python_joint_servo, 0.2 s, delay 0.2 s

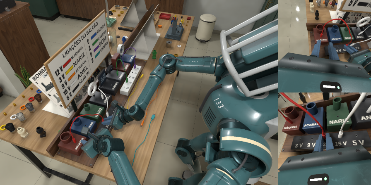R joints 82 1 -109 78 -154 63 97, 600 78 64, 81 11 -57, 14 -99 0, 10. L joints 100 63 -108 109 -126 37 49, 583 249 181, 76 -25 -60, -31 -95 0, 26. Torso joints 361. Base. Camera 248 547 886, 22 -64 -73, -95 -33 0
right.servo_j([1.440, 0.018, -1.906, 1.354, -2.680, 1.097, 1.691])
right.gripper.move(0.010)
left.servo_j([1.749, 1.106, -1.886, 1.910, -2.196, 0.638, 0.847])
left.gripper.move(0.026)
torso.move(0.361)
base.move(0.000, 0.000, 0.000)

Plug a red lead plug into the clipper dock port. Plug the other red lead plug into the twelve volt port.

right.servo_j([1.451, 0.021, -1.891, 1.355, -2.631, 1.096, 1.658])
right.gripper.move(0.000)
left.servo_j([1.752, 1.108, -1.885, 1.913, -2.194, 0.640, 0.845])
